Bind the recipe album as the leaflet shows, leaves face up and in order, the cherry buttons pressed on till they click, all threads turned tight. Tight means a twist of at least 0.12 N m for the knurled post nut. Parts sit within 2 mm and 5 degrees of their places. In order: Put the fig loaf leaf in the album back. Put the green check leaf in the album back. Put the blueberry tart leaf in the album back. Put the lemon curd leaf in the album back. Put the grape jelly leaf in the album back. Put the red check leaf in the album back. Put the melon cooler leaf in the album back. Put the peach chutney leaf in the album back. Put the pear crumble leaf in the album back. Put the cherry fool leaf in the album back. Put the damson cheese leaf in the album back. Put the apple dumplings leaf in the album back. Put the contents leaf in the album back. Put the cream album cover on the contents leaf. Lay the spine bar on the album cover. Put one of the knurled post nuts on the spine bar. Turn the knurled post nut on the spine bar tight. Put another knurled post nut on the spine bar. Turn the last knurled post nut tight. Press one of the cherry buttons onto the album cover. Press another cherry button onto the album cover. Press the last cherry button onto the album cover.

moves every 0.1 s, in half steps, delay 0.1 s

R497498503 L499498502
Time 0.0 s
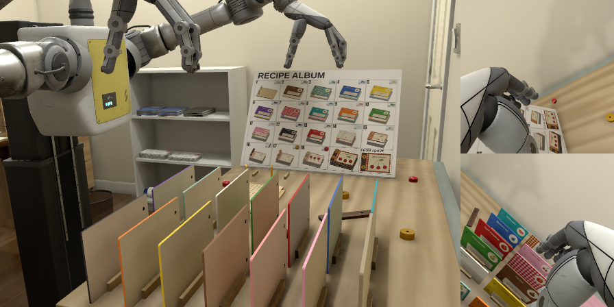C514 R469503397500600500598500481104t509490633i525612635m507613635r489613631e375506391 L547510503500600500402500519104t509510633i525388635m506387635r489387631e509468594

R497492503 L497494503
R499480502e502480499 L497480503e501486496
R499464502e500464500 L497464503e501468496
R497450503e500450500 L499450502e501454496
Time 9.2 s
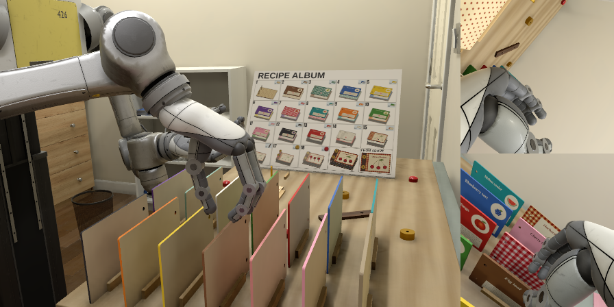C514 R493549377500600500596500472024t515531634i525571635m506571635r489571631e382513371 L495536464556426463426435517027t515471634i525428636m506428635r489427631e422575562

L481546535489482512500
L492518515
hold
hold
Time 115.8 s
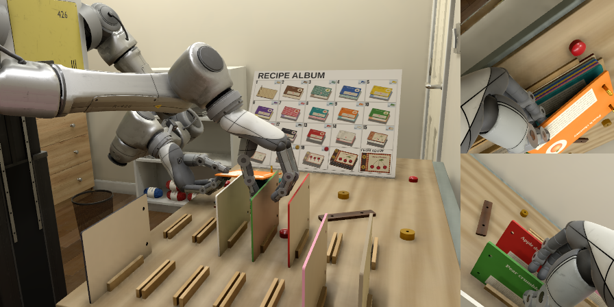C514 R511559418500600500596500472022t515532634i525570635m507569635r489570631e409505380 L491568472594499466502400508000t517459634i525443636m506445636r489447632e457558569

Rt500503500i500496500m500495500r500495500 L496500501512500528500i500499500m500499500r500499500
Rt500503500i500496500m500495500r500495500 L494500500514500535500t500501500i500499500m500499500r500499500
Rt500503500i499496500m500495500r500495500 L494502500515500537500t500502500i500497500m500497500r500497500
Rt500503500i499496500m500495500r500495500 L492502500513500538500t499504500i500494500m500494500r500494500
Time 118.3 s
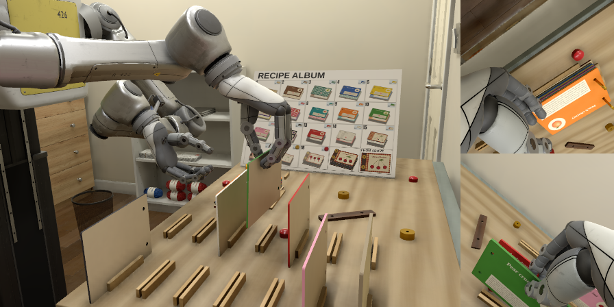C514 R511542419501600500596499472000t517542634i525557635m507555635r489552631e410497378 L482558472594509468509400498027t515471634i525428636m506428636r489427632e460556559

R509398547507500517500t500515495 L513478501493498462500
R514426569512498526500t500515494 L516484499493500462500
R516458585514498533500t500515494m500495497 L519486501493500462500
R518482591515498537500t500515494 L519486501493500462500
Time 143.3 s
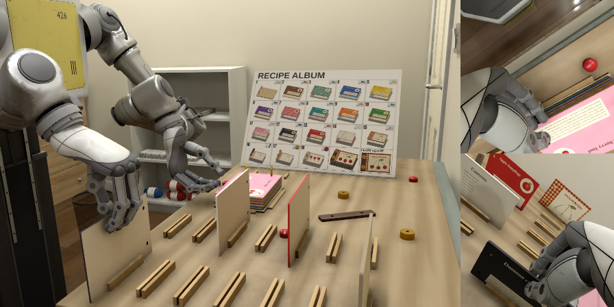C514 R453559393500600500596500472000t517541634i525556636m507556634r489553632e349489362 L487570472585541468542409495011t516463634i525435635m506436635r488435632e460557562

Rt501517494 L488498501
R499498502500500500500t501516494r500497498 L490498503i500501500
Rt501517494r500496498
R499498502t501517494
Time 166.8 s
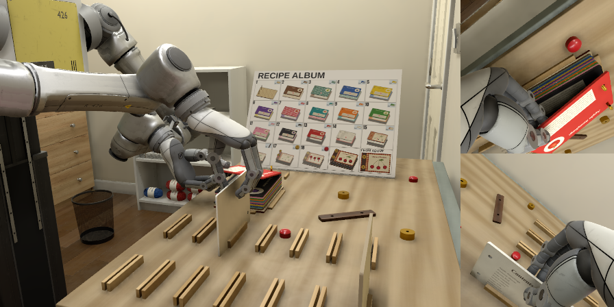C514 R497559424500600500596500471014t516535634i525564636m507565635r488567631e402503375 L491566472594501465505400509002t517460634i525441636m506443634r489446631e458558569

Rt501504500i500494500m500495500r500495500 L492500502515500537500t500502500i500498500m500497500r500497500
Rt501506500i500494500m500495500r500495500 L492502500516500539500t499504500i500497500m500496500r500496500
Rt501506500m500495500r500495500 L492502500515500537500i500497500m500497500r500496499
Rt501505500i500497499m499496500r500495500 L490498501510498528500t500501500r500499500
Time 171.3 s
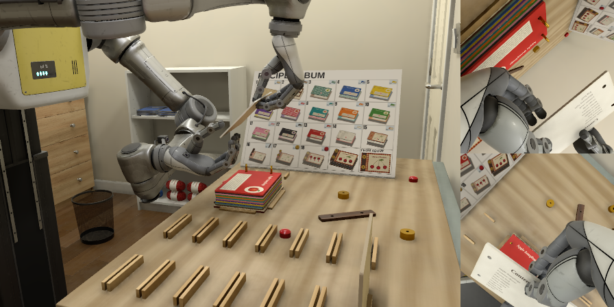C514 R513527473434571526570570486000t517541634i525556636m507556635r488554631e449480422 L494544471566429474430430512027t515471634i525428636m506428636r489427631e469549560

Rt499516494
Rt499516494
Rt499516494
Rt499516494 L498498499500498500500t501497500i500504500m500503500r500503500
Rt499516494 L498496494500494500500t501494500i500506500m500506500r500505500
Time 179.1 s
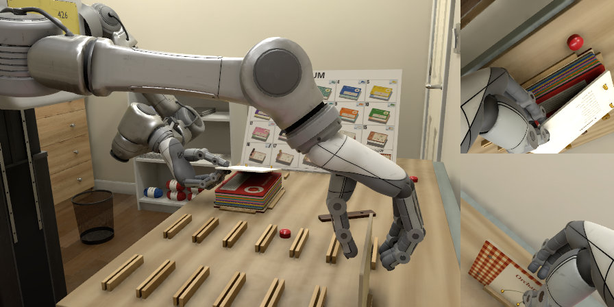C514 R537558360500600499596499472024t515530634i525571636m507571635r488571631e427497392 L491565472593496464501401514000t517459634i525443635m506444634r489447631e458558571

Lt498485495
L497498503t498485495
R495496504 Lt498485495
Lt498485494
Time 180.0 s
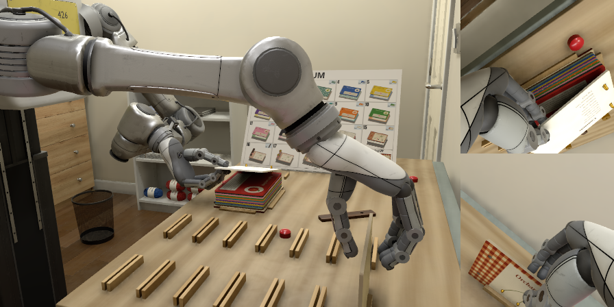C514 R536557360500600499596499472021t515532634i525569636m507570635r488570631e427497391 L491565472593496464501401514000t517459634i525443636m506444635r489447631e458558571

Rt501505500i500493500m500495500r500496500 L497500503507500519500
Rt501504500i500493500m500495500r500496500 L496500501513500532500t500500499i500499500m500498500r500498500
Rt501504500i500493499m500494500r500496500 L494500502515500537500t500501500i500499500
Rt501504500i500494499m500494500r500495500 L494500502515500537500t499503500i500496500m500496500r500496500
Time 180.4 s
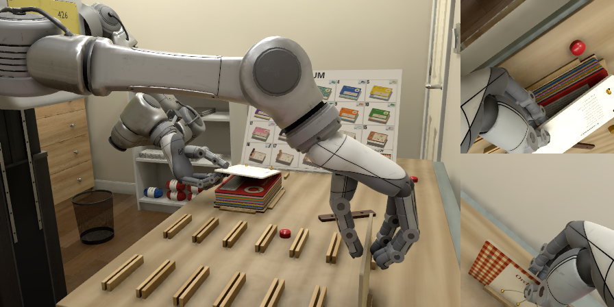C514 R536557360500600499596499472007t516538634i525560636m507563636r488565631e427497391 L490566472593512464516402508003t517461634i525442636m506443635r489445632e459558569

Rt501504500m500494500r500495500 L492500502515498537500
Rt500502499i499498499m500499499r500495500 L490500503512498534500
Rt501508497i498495498m499499499r500493500 L490498501509500523500t500499500
Rt501514495i498491496m499498498r500493500 L490498501504500513500
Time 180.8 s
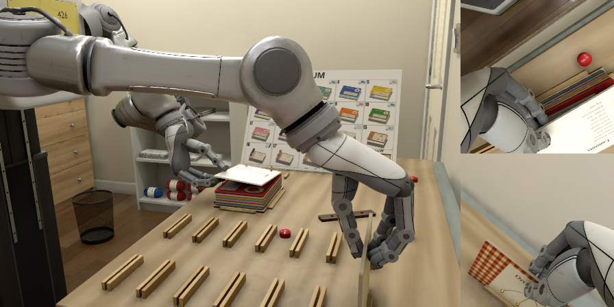C514 R536557360500600499596499472002t517539634i525558636m507558635r488559631e427497391 L489568472587537467539408499009t516464634i525438636m506439635r489441632e460557563

Rt501516494i498489496m500497498 L488498503
Rt501515494r501497499 L488498503r500501500
Rt501516495r501497499 L488496503i500498500m500498500r500499500
R497496503500502500500t501515494 L488498503r500497500
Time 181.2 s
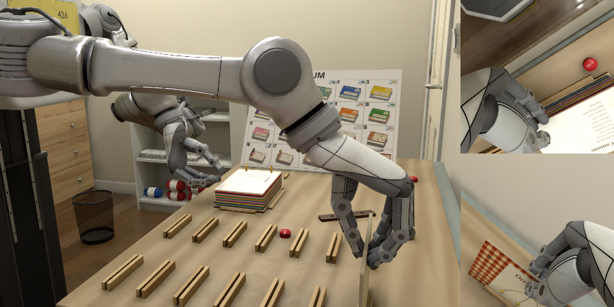C514 R536557360500600499596499472000t517541634i525557636m507557634r489554632e427497391 L487567472585541467543410498008t516462634i525438636m506439635r489441632e459557562

Rt501516495 L488498503r500494500
Rt501516494 L490498503t500501500m500499501
Rt501515494r500496498 L492498502
Rt501515494 Lm501499500
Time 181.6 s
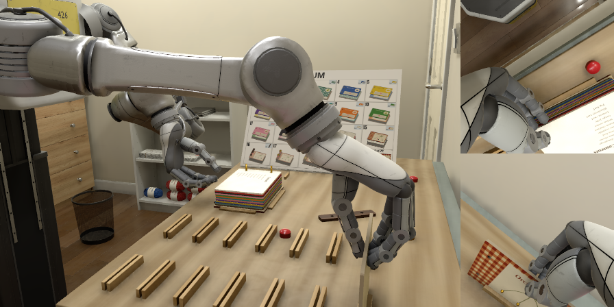C514 R536557360500600500596500471000t517541634i525557636m507557634r489555632e427497392 L485567472585541468543410498010t516463634i525436636m506437635r489436632e459557561

Rt501515495
Rt501516495m499498500r500497499
R495480506t501516495 L499492502500500494500t500503500i500497499m500497500r500497500
R495438506t501516494 L493478504498500480500t499506500i500494499m500494500r500494500
R497398503t501516494m500498499r500496498 L487464506495498468500t499507500i500492500m500492500r500492500
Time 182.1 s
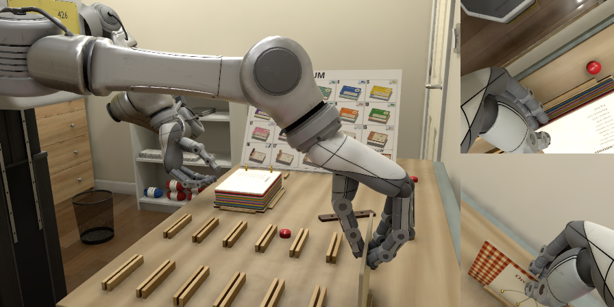C514 R536557360500600500596500471000t517541634i525557636m506557634r489554632e427497391 L484567472585541468542409498011t516463634i525436636m507436635r489435632e459557561

R495380504t501516494 L483458507493498462500
R496382507t501515495e507434496 L487460506495498460500
R496386509501500502500t501515494e511436503 L495466506495498460500
R495394524502500506500t501515494 L501472504495498462500
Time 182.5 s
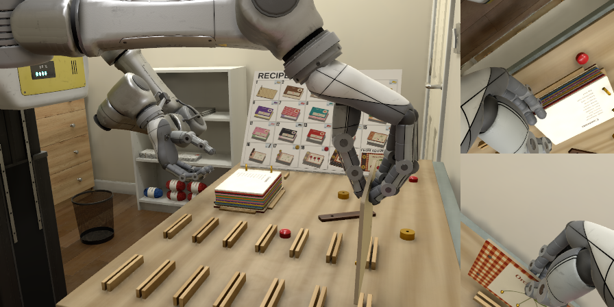C514 R536536360501600499596499471000t517541634i525557636m506556634r489554632e425486387 L482558473593517467518402501026t515470634i525428635m507428635r489427632e461556561

R490424559505498511500t501515494 L507480502495500462500
R486452589507498517500t501516494m500499499 L512482499495500462500
R483480607508498521500t501516494 L516488497495500462500
R483494615509498523500t501515495 L516488497493498462500
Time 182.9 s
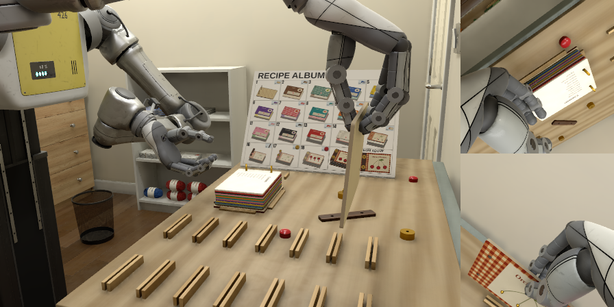C514 R535520367496600501596504472000t517541634i525557636m506556634r489554631e425477387 L483553473594493468494400504027t515471634i525428635m507427635r489427632e464553561

R483500615511500522500t501515495e529488527 L518490497493498462500
R483502615511500524500t501515495 L518490497495500462500
R483502615509498524500t501515495 L518488499495500462500
R484502617509498523500t501515495 L518488499495500462500e510492499
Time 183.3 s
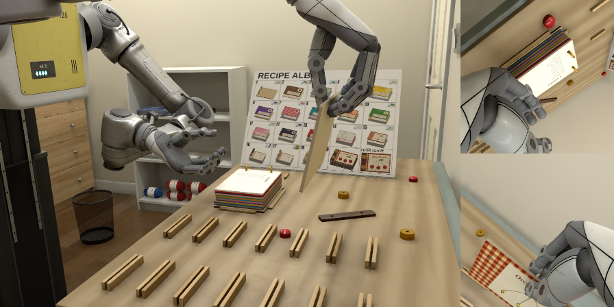C514 R531519390482598507594520473000t517541634i525557636m506556634r489554631e428475390 L487550472590467470468406508027t515471634i525428635m507427635r489427632e467550561

R484502617511498522500t501515495m500499500 L520488498495500462500e499502502
R481504616511498522500t501515495 L520488496495500462500e497504503
R481502616509498523500t501515495 L520488496495498462500
R481502616509498523500t501515494 L516490497495500468500
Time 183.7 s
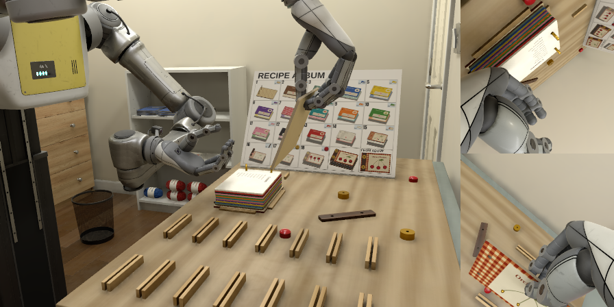C514 R528520413467593513590536476000t517541634i525557636m506557634r489554631e435474397 L491547471577443472443418511027t515471634i525428635m507427635r489427632e468550561

R483502615511500522500t501515494 L508494500497500482500
R483502613511500522500t501515494e541498563
R483502613509498523500t501515495e540494567 Le502500499
R482502611509498523500t501515495
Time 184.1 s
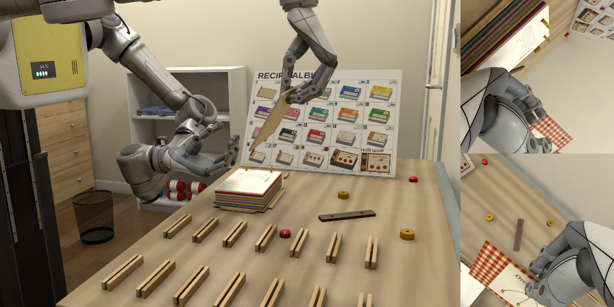C514 R524520439451585520583552480000t517541634i525557636m506557634r489554631e442474407 L493545470566429474430430513027t515471634i525428635m507427635r489427632e469549560

R482500611509498523500t500515495
R479508608508500521500t500515495
R476510597507500517500t500515494
R470518577506500513500t500515494
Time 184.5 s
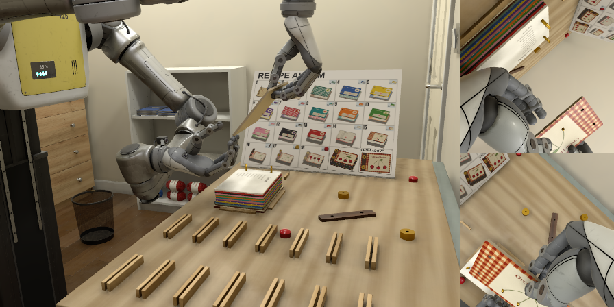C514 R520520459440576523575564483000t517541634i525557636m506557634r489554631e449474421 L493545471566429474430430512027t515471634i525428635m507427635r489427632e469549560

R464526548505500509500t500515495
R465528525503500503500t500515495
R479518506t500515495
Rt500515495
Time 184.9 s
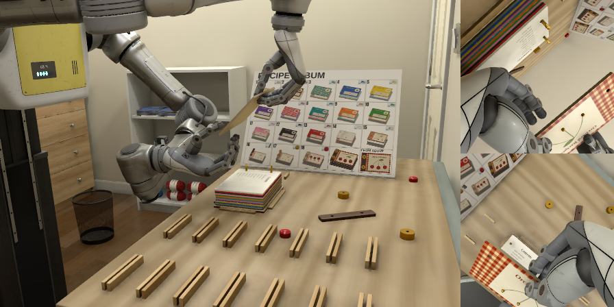C514 R514525473434570525569571486000t517541634i525557636m506557634r489554631e449479422 L493545471566429474430430513027t515471634i525428635m507427635r489427632e469549560

Rt500515495
Rt500515495
Rt500515495
Rt500515494
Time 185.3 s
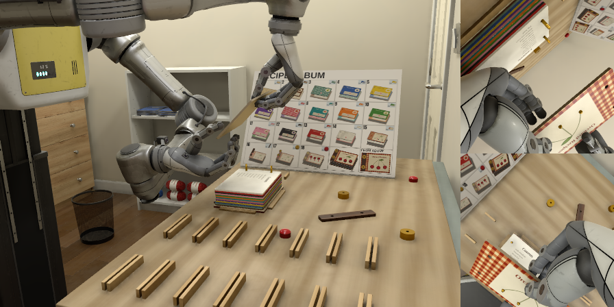C514 R513526473434570526570570486000t517541634i525557636m506557634r489554631e449479422 L493545471566429474430430512027t515471634i525428635m507427635r489427632e469549560

R497498497t500515494 L498498499
Rt500515495
Rt500515495 L498498499
R498498499t500515495
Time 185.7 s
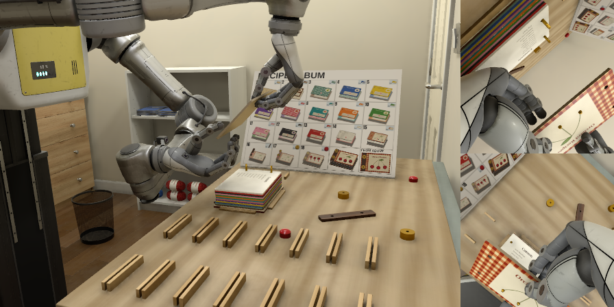C514 R513526473434570526570570486000t517541634i525557636m506557634r489554631e449479422 L493545470566429474430430512027t515471634i525428635m507427635r489427632e469549560

Rt500515495
Rt500515495 Lt500499500i500501500r500502500
Rt500515495 Lt501496500i500504500m500503500r500505500
Rt500515495 Lt501495500i500505500m500504500r500506500
Rt500515495 Li500505500m500504500r500506499
Rt500515495 Lt501497500i500505500m500504500r500506499
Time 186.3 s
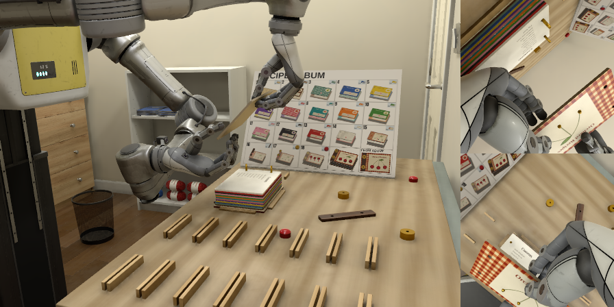C514 R513527473434570526570570486000t517541634i525557636m506557634r489554631e449479421 L493545470566429474430430512021t516467634i525431635m507430635r489431632e469549560

Rt500515495 Lt500497500i500505500m500504500r500506500
Rt500515495 Lt501497500i500505500m500504500
Rt500515495 Lt501497500i500506500m500504500r500505500
Rt500515495 Lt501497500i500506500m500504500r500506500
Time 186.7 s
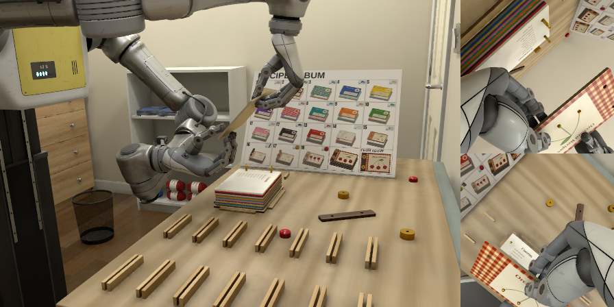C514 R513527473434570526570570486000t517541634i525557636m506557634r489554631e449479421 L493545470566429474430430512011t516463634i525437636m507435635r489438632e469549560

Rt500515495 Lt501497500i499506499m500504500r500505500
Rt500515495 Lt501497500m500505500
Rt500515495 Lt500501500i500501499m500505500
Rt500515495 Li500501500m500505500
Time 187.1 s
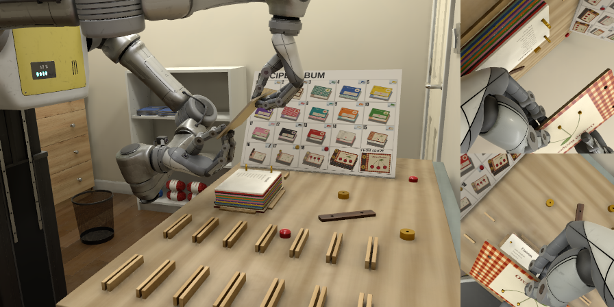C514 R513526473434570526570570486000t517541634i525557636m506557634r489554631e449479422 L493545470566429474430430512004t517461634i525442636m507439635r489444632e469549560

Rt500515495 Lt500495499i499503499m499500500r500503500
Rt500515495 Lt501488497i498507498m499500499
Rt500515495r500496498 Lt502482494i498510496m500502498
Rt500515495 Lt501483494r500504498
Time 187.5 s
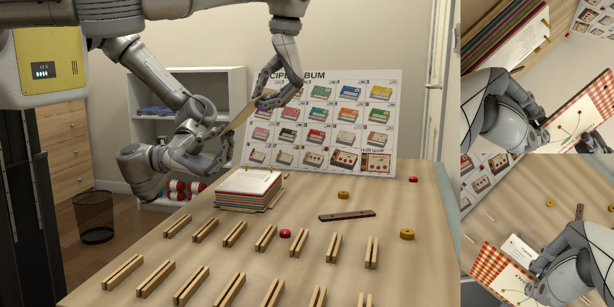C514 R513526473434570526570570486000t517541634i525557636m506557634r489554631e449479422 L493545470566429474430430512001t517460634i525443636m506443635r489446632e469549560

Rt500515495 Lt501484494i498511495
Rt500515495 Lt501484495
Rt500515494i497489495 Lt501484495
Rt500515494 Lt501484494i498511496
Rt500515495 Lt501484494
Rt500513495i498490496r500497499 Lt501484494
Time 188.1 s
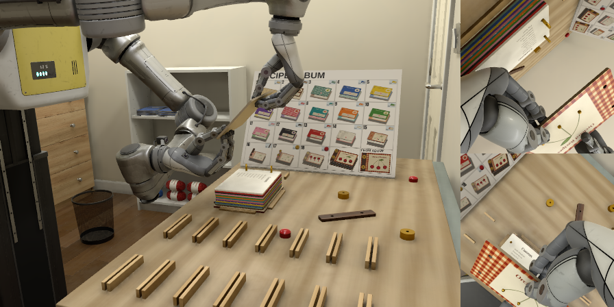C514 R513527473434570526570570486000t517541634i525557635m506556634r488553631e449479421 L493545470566429474430430512000t517459634i525443635m507444634r489447631e469549560

Rt500506498i499496498m500499500r500499499 Lt501484494
Rt500500499i500501500m500501500r500501500 Lt501484494
Rt500499500 Lt501484494
Ri500501500m500501500r500501500 Lt501484494
R508486483496500495500m500502500r500501500 Lt501484494
R519470459494502487500t500499500i500502500m500503500r500502500 Lt501484494
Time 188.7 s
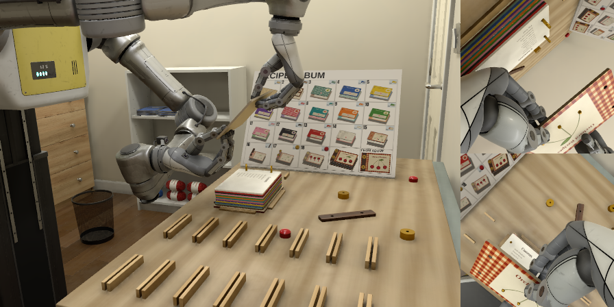C514 R513526473434570526570570486003t517539634i525559636m506557634r488555631e449479421 L493545470566429474430430512000t517459634i525443636m507444634r489447631e469549560

R511476437489504478500t499495500i500506500m500507500r500506500e478482452 L493502498503500510500t501484494
R486498423487506468500t499492500i500510500m500510501r500508499e455496411 L488510493504502522500t501484494
R466516418484506465500t499492500i500510500m500510501r500512500 L483512490505504532500t501484494
R459522416483506463500t499496500r500510500 L481514491506504536500t501484494
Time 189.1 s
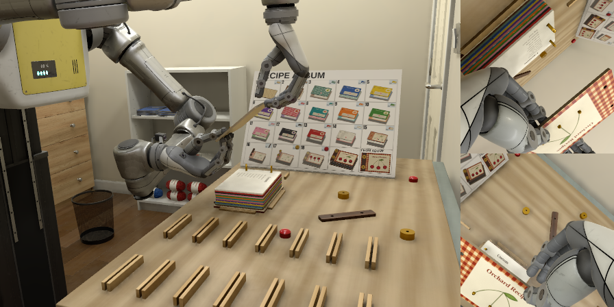C514 R515525459448583521580556478017t516533634i525566635m506567635r488562631e444476412 L492547470572437472437423512000t517459634i525443636m507444634r489447631e468549560

R462522419483506463500r500507501 L483514492506504536500t501484494
R463524421483504463500 L486514494506504536500t500484494
R463524423484506465500 L486514494506504536500t500484494
R463526423484506465500 L486514494506504536500t500484494
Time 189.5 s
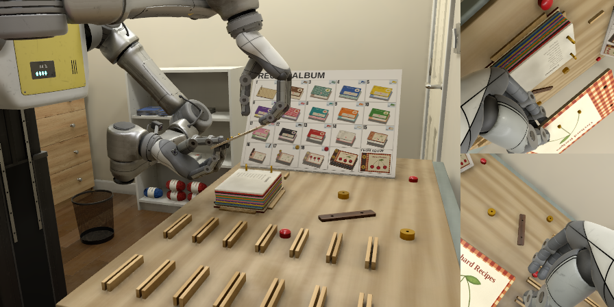C514 R508530442473596511591529470024t515530634i525571636m506571635r488571632e429480391 L490551468585459467460409509000t517459634i525443636m507444634r489447631e465552561

R465524421484506465500 L488518493506502534500t500484494
R465526423484506465500 L488524495506502536500t500484494
R474520445488504474500e441522463 L493536498504504534500t500484494
R487510477 L496546501503504532500t500484494
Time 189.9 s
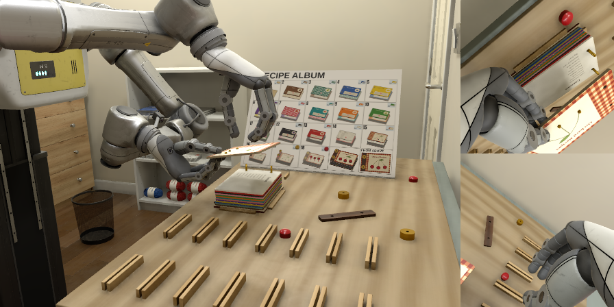C514 R502535426498600501593502464024t515530634i525571636m506571635r488571632e412486378 L488557466592483464484401506000t517459634i526443636m507444634r489447631e462555560

R498500499 L499536504502502522500t500484494
Lt500484494m499502499r500503499
Lt500484494
L498498501t500484494
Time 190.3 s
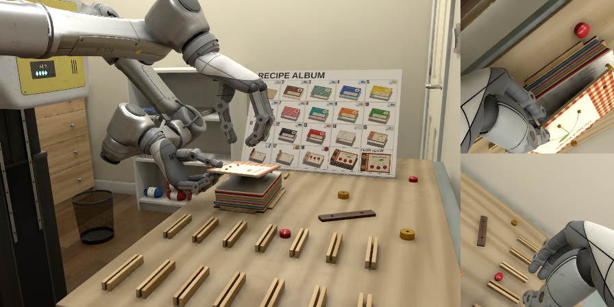C514 R502536424500600500593500464024t515530634i525571636m506571635r488571632e409487375 L488563466593495463497400505000t517459634i526443636m507444634r488447631e460556562

L499498502t500484494
L505500517t500484494
R501498502 L512502536499498496500t500484494
L515502537t500484494
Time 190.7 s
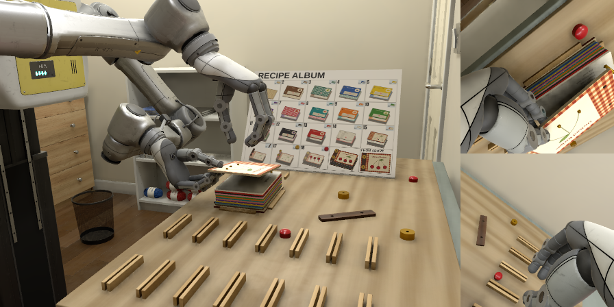C514 R502536424500600500593500464024t515530634i525571636m506571635r488571632e409487375 L488564468593495463496400505000t517459634i526443636m506444634r488447632e460556563

L509502524t500484494
L501500510t500484494
L499500504498498499500t500484494
L499498502496498501500t500484494
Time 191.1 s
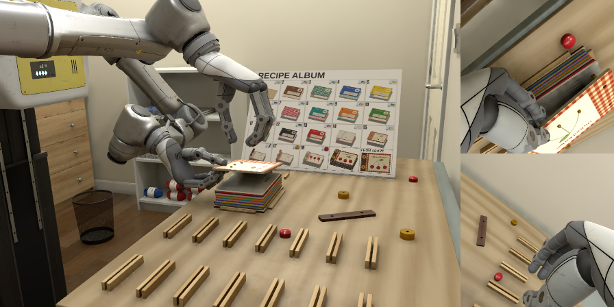C514 R502536424500600500593500464024t515530634i525571636m506571635r488571632e409487375 L490564472593494464495400505000t517459634i525443636m506444634r488447632e461556568

L499498502494500502500t500484494
L499498502494500502500t500484494
L499498504494500502500t499484494i497512495
L499498502492500502500t499484494
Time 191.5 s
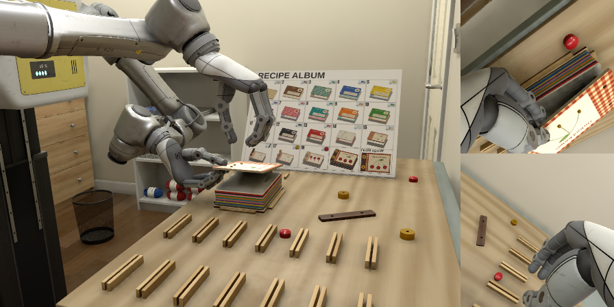C514 R502536424500600500593500464024t515530634i525571636m506571635r488571632e409487375 L490564472593493465496400509000t517459634i525443636m506444634r488447632e460556569

L499498502492500502500t499484494m500501500
L499498504492500502500t499484494
L499498504490500503500t499484494
L499498502490500503500t499484494
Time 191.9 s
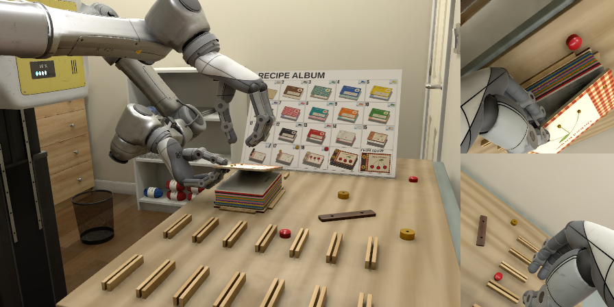C514 R502536424500600500593500464024t515530634i525571636m506571635r488571632e409487375 L490564472593493465498401513000t517459634i525443636m506444634r488447632e459557570

L499498502t499484494
Lt499484494
Lt499484494
Lt499484494
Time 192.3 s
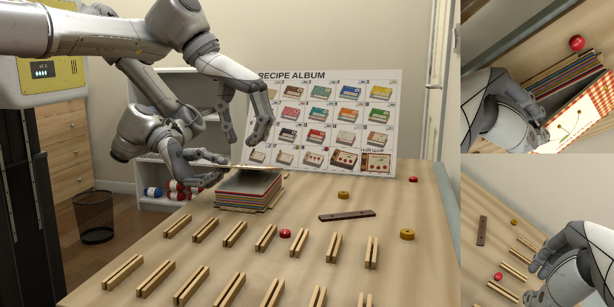C514 R502536424500600500593500464024t515530634i525571636m506571635r488571632e409487375 L490564472594493465499402517000t517459634i525443636m506444634r488447632e459557572

Lt499484494
L499498502t499484494
R499498504 Lt498484494
Lt498484494
R499496504 Lt498484494
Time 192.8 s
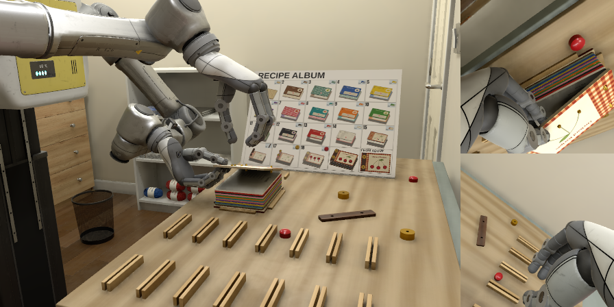C514 R502536424500600500593500464024t515530634i525571636m506571635r488571632e409487375 L490564472593493465499402517000t517459634i525443636m506444634r488447632e459557572

Lt498484494
L499498502t498484494
Lt499489496i498508497r500502499
Lt500498499i500502499m500501500r500501500
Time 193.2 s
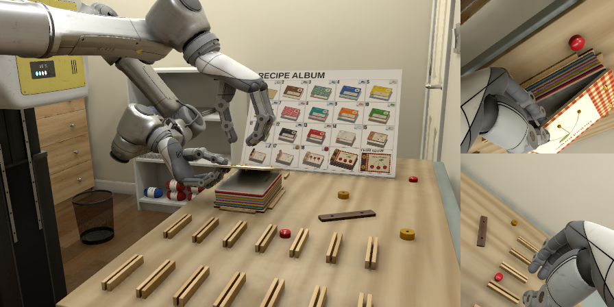C514 R502536424500600500593500464024t515530634i525571636m506571635r488571632e409487376 L490564472593493465499402517000t517459634i525443636m506444634r488447632e459557572

L499498502503500503500t500501500i500499500m500499500r500499500
L499500502509500516500
L496502501513500530500i500499500m500498500r500498500
L494502502515500537500t500501500i500499500m500498500
